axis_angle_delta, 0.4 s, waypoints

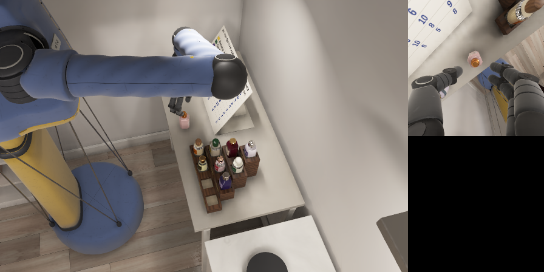R 561 -37 152, -3 -3 -100, -69 -72 4, 57, tips 0 -41 177, 15 39 178, -15 39 178. Base. Camera 383 -1058 1456, 14 54 -83, 97 -25 1

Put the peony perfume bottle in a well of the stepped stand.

position: 0.0 0.1 -0.7; rotation: -0.01 0.02 1.00 22.8; gripper: 5.8; thumb: 0.0 0.0 0.0; index: 0.0 0.0 0.0; middle: 0.0 0.0 0.0
base: 0.0 0.0 0.0
